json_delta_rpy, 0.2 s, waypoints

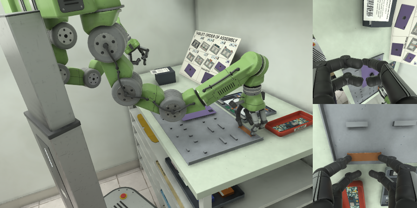R 432 -513 21, 4 -1 -100, 42 91 1, 55, tips 19 -35 146, 18 36 146, -18 16 142, -18 -16 142. L 470 131 179, 35 -34 -87, 75 -45 48, 0, tips 0 0 147, 18 -11 108, -18 -11 108, -18 11 109. Base. Camera -306 -848 540, 58 68 -45, 72 -68 -12

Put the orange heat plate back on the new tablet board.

{"right": {"position": {"x": -0.4, "y": -0.3, "z": 2.0}, "rotation": {"roll": -0.1, "pitch": 0.0, "yaw": 0.0}, "grip": 0.16, "thumb": {"thumb_x": -0.1, "thumb_y": 12.7, "thumb_z": -2.7}, "index": {"index_x": 0.0, "index_y": -21.6, "index_z": -4.9}, "middle": {"middle_x": 0.0, "middle_y": 0.0, "middle_z": 0.1}, "ring": {"ring_x": 0.0, "ring_y": 0.0, "ring_z": 0.1}}, "left": {"position": {"x": 0.1, "y": -0.1, "z": -0.1}, "thumb": {"thumb_x": -0.1, "thumb_y": 0.0, "thumb_z": 0.0}, "index": {"index_x": 0.0, "index_y": -0.4, "index_z": 0.0}, "middle": {"middle_x": 0.0, "middle_y": 0.2, "middle_z": -0.4}, "ring": {"ring_x": 0.0, "ring_y": 0.1, "ring_z": 0.2}}, "base": {"forward": 0.1, "left": 0.0, "turn_left": 0.0}}
